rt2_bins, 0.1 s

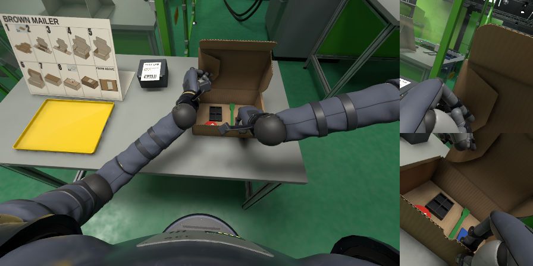R 467 -116 865, 10 1 -99, 99 9 10, 0, tips 16 38 123, 23 50 125, 6 49 124, -10 43 56, -22 42 51. L 622 0 957, 66 -63 -40, -75 -59 -31, 0, tips 21 -44 80, 17 -50 125, 6 -44 74, -10 -40 66, -22 -39 60. Camera 116 4 1388, 53 3 -85, 6 -100 0

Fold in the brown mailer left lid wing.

0 128 128 128 128 128 128 255 128 128 128 128 128 128 128 128 128 128 128 128 128 128 128 122 130 128 129 126 122 255 128 128 128 128 128 128 128 128 128 128 128 128 128 128 128
